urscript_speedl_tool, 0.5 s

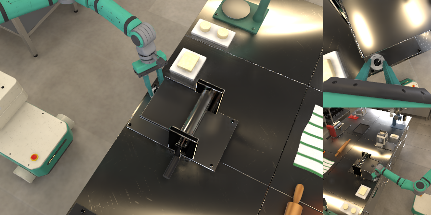R -24 1153 705, 16 95 -26, -86 0 -51, 44. Camera 1188, 0 88 47, 100 0 0

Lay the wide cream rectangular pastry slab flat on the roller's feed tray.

speedl(in_tool([0.000, 0.004, -0.001, 0.00, 0.00, 0.00]), a=5)
rq_move(168)
